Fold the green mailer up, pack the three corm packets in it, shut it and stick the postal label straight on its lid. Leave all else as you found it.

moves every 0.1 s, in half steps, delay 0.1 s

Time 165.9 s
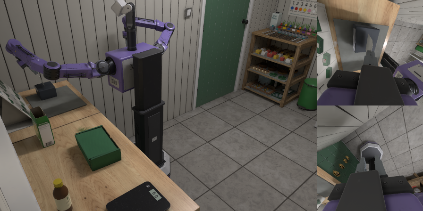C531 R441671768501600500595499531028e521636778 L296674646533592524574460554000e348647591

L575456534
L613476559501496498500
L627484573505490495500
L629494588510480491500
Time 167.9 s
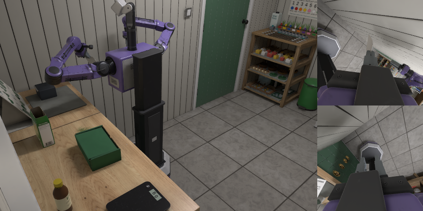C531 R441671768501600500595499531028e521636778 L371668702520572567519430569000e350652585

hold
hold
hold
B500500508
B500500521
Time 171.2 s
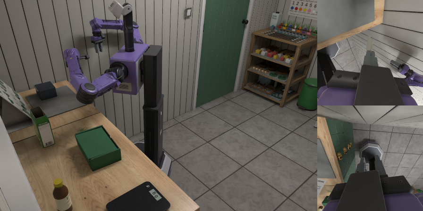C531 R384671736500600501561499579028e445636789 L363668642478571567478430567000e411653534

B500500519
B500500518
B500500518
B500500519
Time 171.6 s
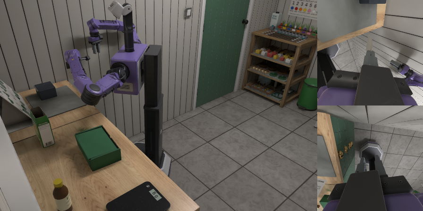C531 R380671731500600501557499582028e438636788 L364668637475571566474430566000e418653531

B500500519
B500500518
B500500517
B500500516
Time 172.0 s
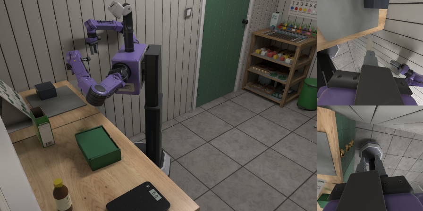C531 R376671726500600501552499586028e430636786 L365668631471571564470430564000e426653528

B500500516
B500500515
B500500514
B500500512
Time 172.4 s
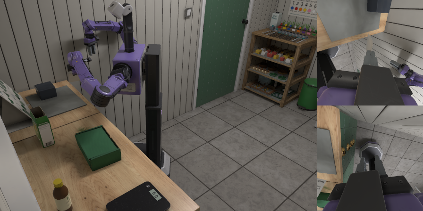C531 R373671722500600501548499588028e425636784 L366668627468571563468430563000e431653527

B500500511
B500500510
B500500509
B500500507
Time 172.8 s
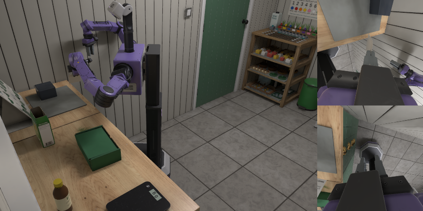C531 R371671719500600501545499589028e421636783 L368668624466571562466430562000e435653526

B500500505
B500500504
hold
hold
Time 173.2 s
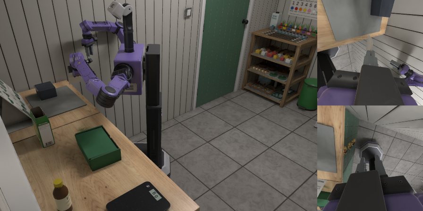C531 R370671718500600501544499590028e419636782 L368668622465571561465430562000e437653525

hold
hold
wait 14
Re504492499
Re514476496
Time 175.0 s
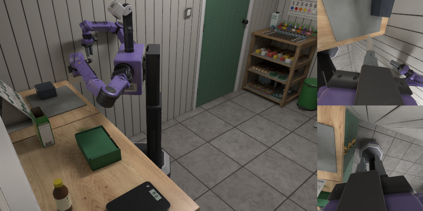C531 R370671718500600501544499590028e419636782 L368668622465571561465430561000e438653525

Re523460492
Re528452488
Re531448485
Re532444481
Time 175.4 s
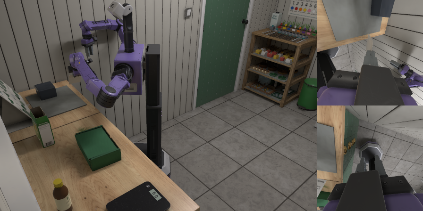C531 R370671718500600501544499590028e422630781 L368668622465571561465430561000e438653525

Re533442477
Re536438472
Re536436465
Re539436459
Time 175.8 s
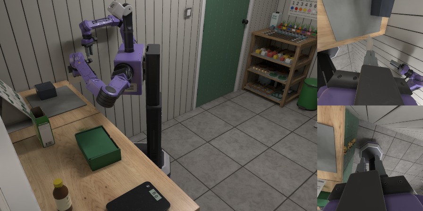C531 R370671718500600501544499590028e428620777 L368668622465571561465430562000e438653525

Re530452465
hold
hold
hold
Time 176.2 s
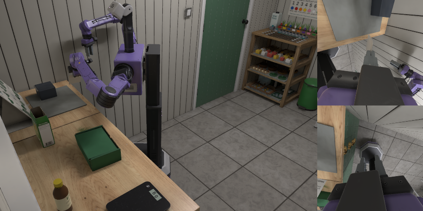C531 R370671717500600501544499590028e434611771 L368668622465571561465430561000e438653525

hold
B500500503
B500500509
B500500518
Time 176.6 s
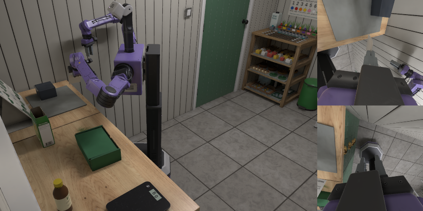C531 R370671717500600501544499590028e433611771 L368668622465571561464430561000e438653525

B500500525
R499500498 B500500532
L501500498 B500500538
B500500545
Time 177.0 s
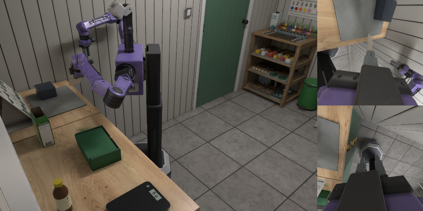C531 R365671710500600501537499593028e426611769 L371668615461571558460430559000e446653524

B500500551
B500500557
R499500498 B500500562
B500500567
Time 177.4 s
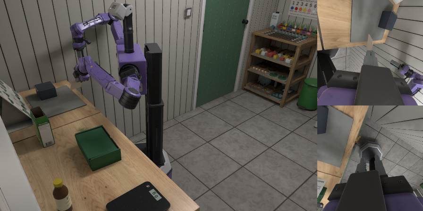C531 R359671694500600501522499597028e411611762 L379668601452571552451430552000e466653523

B500500572
B500500576
B500500580
L502500499 B500500583
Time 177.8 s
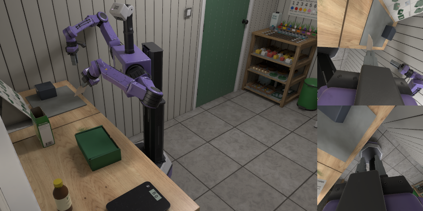C531 R354671671500600501502499600028e391611749 L393668584443571541442430541000e493653525

B500500585
B500500587
B500500589
B500500590
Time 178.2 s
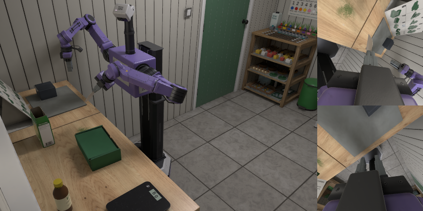C531 R354671644500600501477499597028e371611729 L413668569434571526434430525000e524654536

B500500590
B500500590
B500500589
B500500588
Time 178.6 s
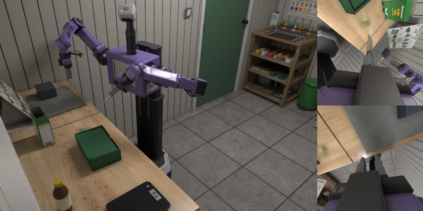C531 R361671616499600501453499588028e357611703 L438668559430571508429430508000e553654555

B500500585
B500500583
B500500579
B500500576
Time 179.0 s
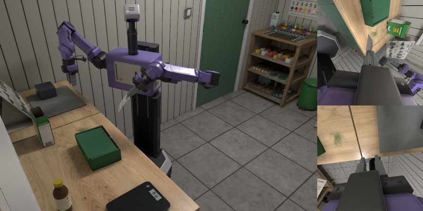C531 R375671592499600501433499575028e349611675 L463668555430571491430430490000e576654580

B500500571
B500500566
B500500561
B500500556
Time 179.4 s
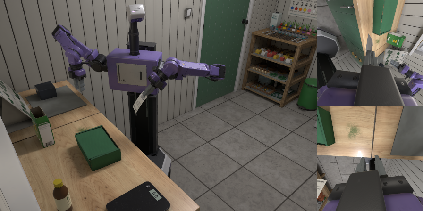C531 R389671576499600500420499560028e348611651 L483668557433571477433429477000e590654604

B500500550
B500500543
L498500499 B500500537
B500500530
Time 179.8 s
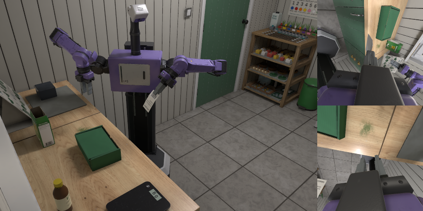C531 R402671566499600500412499548028e351611634 L497668560437571468437429468000e596654623

R498500501 B500500523
B500500516
R497500503 B500500509
L498498501
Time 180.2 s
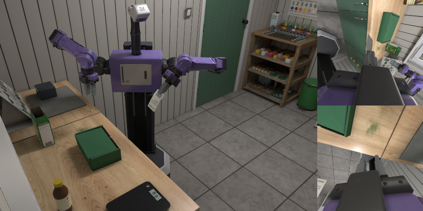C531 R407671562499600500410499543028e353611626 L503668562439571465439430464000e598653632

hold
hold
L500500500
hold
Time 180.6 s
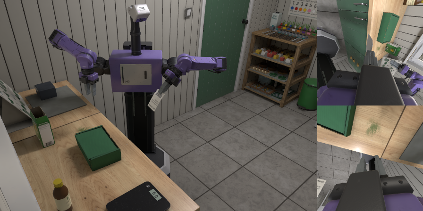C531 R407671563499600500409499543028e352611625 L503668562439571464439430464000e599653633

hold
R495502491499508498500 L482500486
R489504480497514497500e491512490 L459500472
R482508465497520497500e485522481 L431502450500498500500e466394441
R477512454495522497500e482530472 L412502435
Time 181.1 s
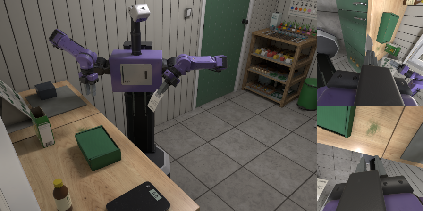C531 R407671561500600500411500546028e352611625 L500668560439571465439430464000e597648631

R475512447497522495500e483532469 L399502424
R475512445495522495500e484532471 L396500420498498501500
R475512447497520495500e486532471 L395500425
R476512449495520497500e493524475 L395500427
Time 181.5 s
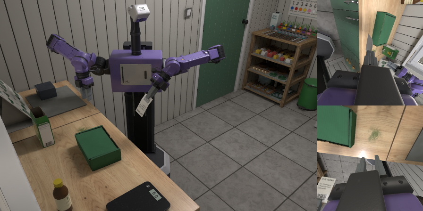C531 R403673553502600498418503557028e349617620 L484669548440572464439430463000e586627615

R476512449495520495500e500514477 L393500427499498502500
R477512446495522495500e503506481 L393500425
R477512446495522495500e505504480 L392498423
R475512447495522497500e506504478 L392498423
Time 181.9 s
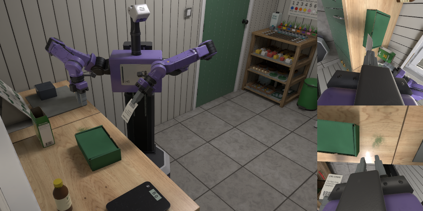C531 R399675543505600495426507567028e349620615 L465669534440572464439430462000e568617600

R475512447495520497500 L394498423499498502500
R478512448495520497500 L394498423
R478512448497522495500 L394500423e387524443
R478510450495522495500 L397506424496498501500e389536449
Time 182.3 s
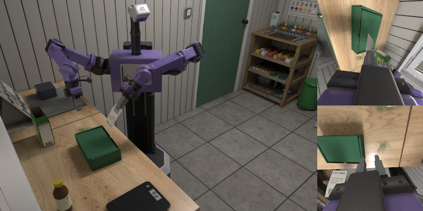C531 R394678532506599491437510577028e351620610 L444669518440571463440430462000e543618584

R479510452497518497500 L410516433e401542456
R482508457495512497500 L427526445e416542467
R487506466498508499500e514496484 L451536463499498502500e444536476
R491504475 L473540478
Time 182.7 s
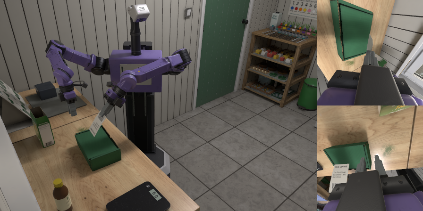C531 R391680525507599489445513583028e353621607 L430671508441571463440430462000e530624578

R494500487 L491530490
hold
L500502500
hold
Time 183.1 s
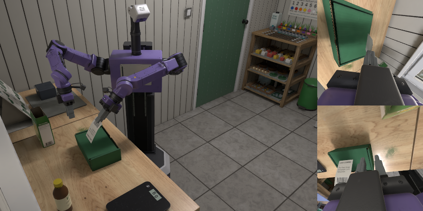C531 R389680521507599489447513584028e354620605 L427677505440571462441429462000e526627576

hold
hold
hold
hold
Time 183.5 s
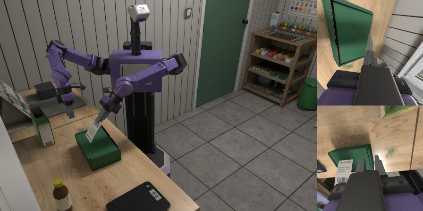C531 R389680521507599488447514584028e354620606 L427677505440570462441429462000e526627576

R502498499 L502500501
hold
hold
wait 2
L482512488
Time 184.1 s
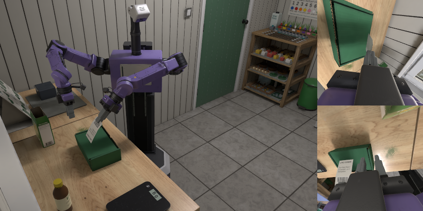C531 R390680521507599488447514584028e354620605 L427677505440570462441429462000e526627576

L468524480
L468534480
L480530489
L495526497
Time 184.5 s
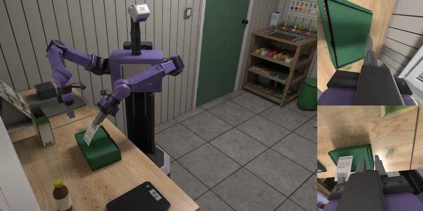C531 R390680521507599488447514584028e354620605 L423680502440571462441429462000e521631575

L501520502
L502518501
R502502499 L502516501
R512508491504500499500 L512522507497500505500
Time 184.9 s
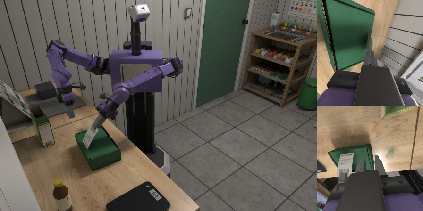C531 R390680521507599488447514584028e354620605 L422685502440570462441429462000e520632574

R526514481508500498500 L523532515492502510500
R547522467512500497500 L531542516490502517500
R563528456512500497500 L533548516487502520500
R570536446512500497500 L527550516485500523500
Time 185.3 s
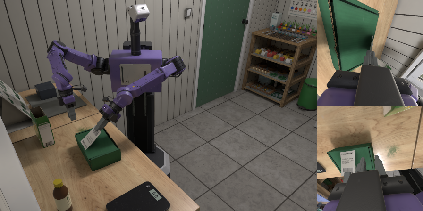C531 R393682518508599492447511584028e359620600 L425690504436566460444425465000e526632574

R567542443512500497500 L521550515485500523500
R563546442512498497500e572540423 L514544513487500522500
R559548443512498497500e571550425 L510534508489500520500e472482510
R551546445512500497500 L507520502493500514500e473486507
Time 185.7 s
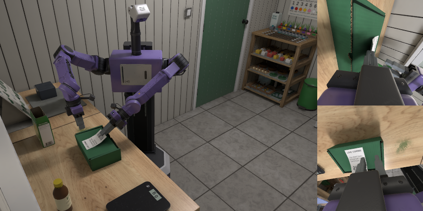C531 R405689509510600501447505585028e372623587 L429699507428553455455415472000e527628576

R542540449510500497500 Le483492505
R531532461505500497500
R523528471
R512532482
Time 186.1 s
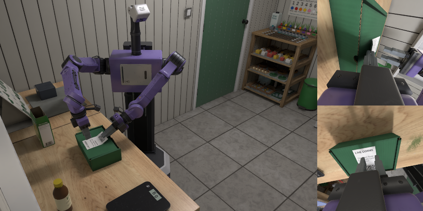C531 R414696500511599508447500585028e384633576 L430701507425547453461412475000e524627577

R506538490500500500500
R499536498
R500528500
R498514501
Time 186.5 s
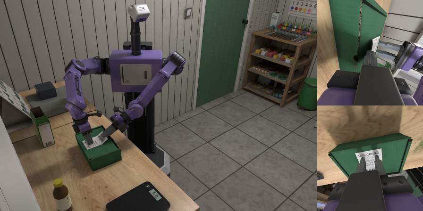C531 R415703498512599508447499585028e387638574 L430701507425547453460412475000e524627577

hold
hold
L500496500500500500514
L502494501500500500510
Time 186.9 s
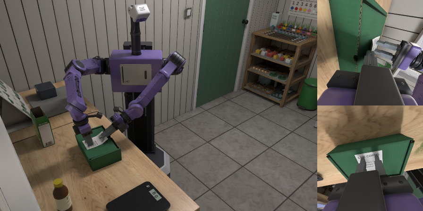C531 R415704498512599508447500585028e387638574 L430701507425547453461412475000e524627577

L512492507
L525496514
L539496523
L547496529
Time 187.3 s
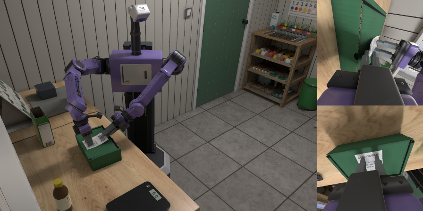C531 R415704498512599508447500585028e387638574 L432700508425547453461412475010e525625578

L554506533
L554522533
L537546521
R502504501 L512562507
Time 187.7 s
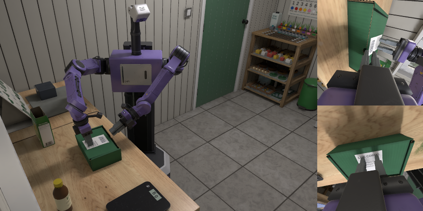C531 R415704498512599508447500585028e387638574 L442702515425547453461412475010e530620581

R517504510503500497500 L491556496
R532502520506500492500 L483536490
R547502529507500488500 L488514493
R551502534507500488500
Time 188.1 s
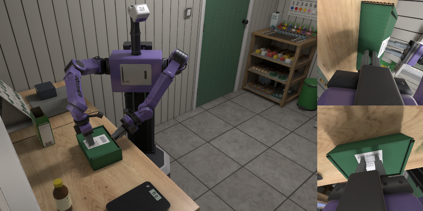C531 R417704499513599509447500585028e387637574 L442710514425547453461412475011e527624578

R550500532507500488500
R550500532509500487500
R551500530509500487500 L498500499
R551500530507500488500e496500499
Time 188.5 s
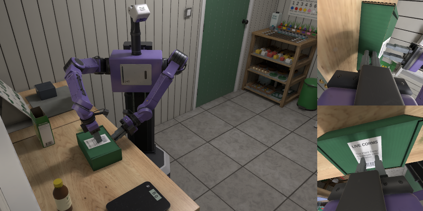C531 R426704505520597513447500585028e386635575 L441710514425547453461412475010e527624578

R549500528508500490500e494502502
R545500527508500490500
R530500519
R515500510
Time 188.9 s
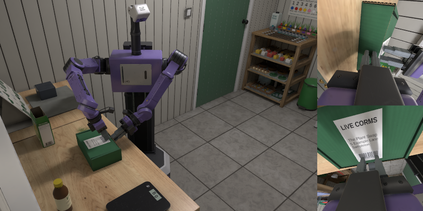C531 R435704510527595518447499585028e385635575 L441710514425547453461412474010e527624578

hold
hold
hold
R500476500493502504516 L518488506504500493512
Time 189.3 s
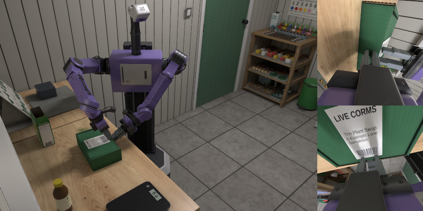C531 R437704511528594519447499585028e385635575 L441710514425547453461412475010e527624578

R494452502488502507531 L536474509508500485523
R479426514483502513500 L553450498511502480500
R463416531483500513516 L561436480511502480512
R440416545483500513500e440432568 L570422446509498481500e663602489
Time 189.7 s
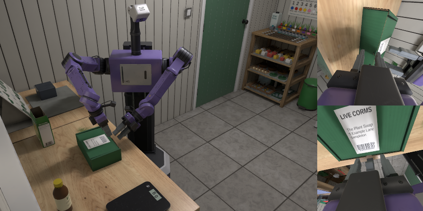C531 R435695512524597511447503585072e384629578 L447705515429555456453417470045e534621580

R422428556483502515516e422440581 L578418421511496480512e614596494
R406438565483502515500e415450591 L572414414513500480500e549556497
R399444571483502515503e416460597 L561414419513502480503e504524493
R404448567483500515500e424472595 L553418428513502478500e477502492
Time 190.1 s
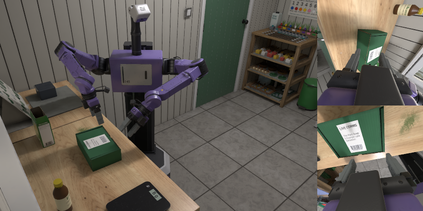C531 R421682522516599499448509585094e371618592 L460690502437566460444425464060e556636579

R417454560483500515500 L549428437513500478500
R436462548487500512500 L544442447510500483500
R450472538 L536456457506500490500
R467482525497500505500 L522472473
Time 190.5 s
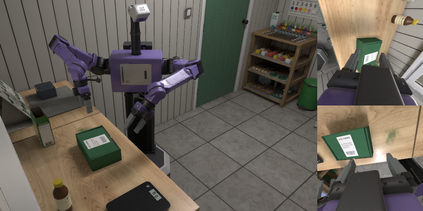C531 R407674532509599489447514584094e358614608 L469678491445576466436435459060e551636577

hold
R493498504
L501500498
hold
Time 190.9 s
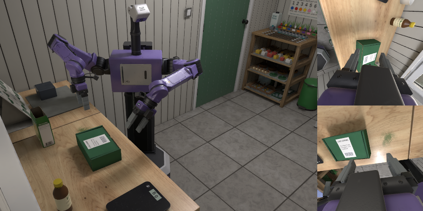C531 R404673534507599488447514584094e355614612 L471675489445576466435436459060e549636576

R500500500
hold
hold
hold
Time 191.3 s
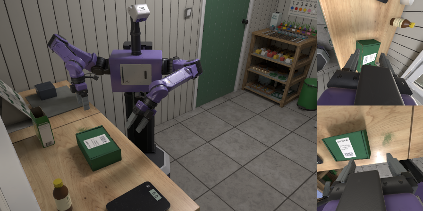C531 R404673534507599488447514584094e355614612 L471675488445576466435436459060e549636576

hold
hold
hold
hold
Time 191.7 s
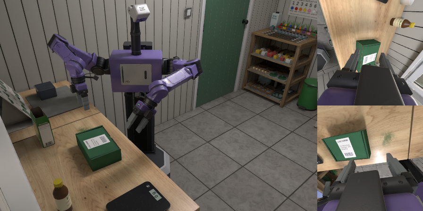C531 R404673534507599488447514584094e355614612 L471675488445576466435436459060e549636576

done
